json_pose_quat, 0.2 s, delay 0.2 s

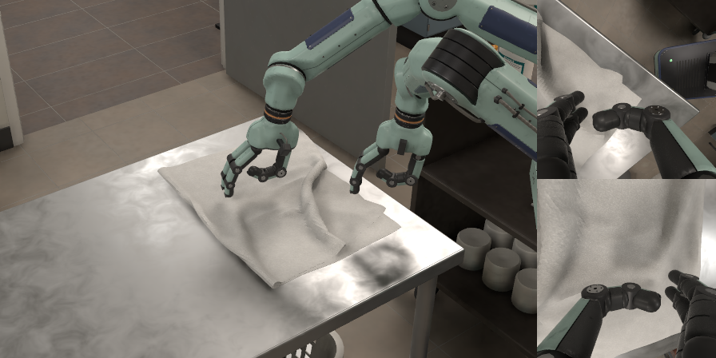R 775 -149 30, 18 8 -98, 89 42 20, 29, tips 0 27 129, 15 79 178, -15 79 178. L 482 -110 78, 10 -1 -99, -99 9 -10, 29, tips 0 -28 132, 15 -79 178, -15 -79 178. Camera 483 1478 1191, 14 -81 -57, -99 -17 0
{"right": {"position": [0.775, -0.149, 0.030], "rotation": [0.055, 0.534, 0.840, 0.083], "gripper": 0.029, "thumb": [0.000, 0.027, 0.129], "index": [0.015, 0.079, 0.178], "middle": [-0.015, 0.079, 0.178]}, "left": {"position": [0.482, -0.110, 0.078], "rotation": [0.035, -0.674, 0.737, -0.037], "gripper": 0.029, "thumb": [0.000, -0.028, 0.132], "index": [0.015, -0.079, 0.178], "middle": [-0.015, -0.079, 0.178]}}

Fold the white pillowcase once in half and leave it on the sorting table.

{"right": {"position": [0.776, -0.143, 0.021], "rotation": [0.051, 0.534, 0.839, 0.087], "thumb": [0.000, 0.027, 0.130], "index": [0.015, 0.078, 0.178], "middle": [-0.015, 0.078, 0.178]}, "left": {"position": [0.494, -0.117, 0.041], "rotation": [0.035, -0.674, 0.737, -0.038], "thumb": [0.000, -0.028, 0.128], "middle": [-0.015, -0.078, 0.178]}}
